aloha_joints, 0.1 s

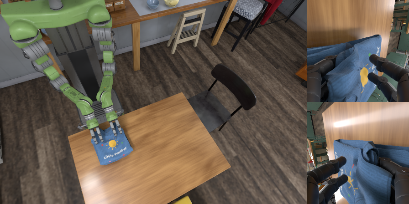R joints -24 -21 48 82 -2 -72 -135, 599 -57 81, 79 0 -61, -61 -1 -79, 38, tips 18 -27 147, 18 27 147, -18 27 147, -18 -27 147. L joints -22 -22 48 84 -1 -72 -135, 597 69 82, 80 1 -61, 61 1 80, 38, tips 19 27 147, 18 -27 147, -18 -27 147, -18 27 147. Torso joints 631. Base. Camera 1040 46 1205, -43 26 -86, 42 90 6
[-0.391, -0.383, 0.835, 1.465, -0.014, -1.252, -2.361, 0.30, 0.019, 0.027, 0.147, 0.018, -0.027, 0.147, -0.018, -0.027, 0.147, -0.018, 0.027, 0.147, -0.416, -0.368, 0.839, 1.439, -0.028, -1.254, -2.349, 0.30, 0.018, -0.027, 0.147, 0.018, 0.027, 0.147, -0.018, 0.027, 0.147, -0.018, -0.027, 0.147, 0.631, 0.000, 0.000, 0.000]

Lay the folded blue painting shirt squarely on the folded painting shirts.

[-0.388, -0.382, 0.835, 1.464, -0.013, -1.251, -2.364, 0.35, 0.019, 0.031, 0.147, 0.018, -0.031, 0.147, -0.018, -0.031, 0.147, -0.018, 0.031, 0.147, -0.415, -0.368, 0.841, 1.440, -0.025, -1.256, -2.351, 0.36, 0.018, -0.031, 0.147, 0.018, 0.031, 0.147, -0.018, 0.031, 0.147, -0.018, -0.031, 0.147, 0.631, 0.000, 0.000, 0.000]
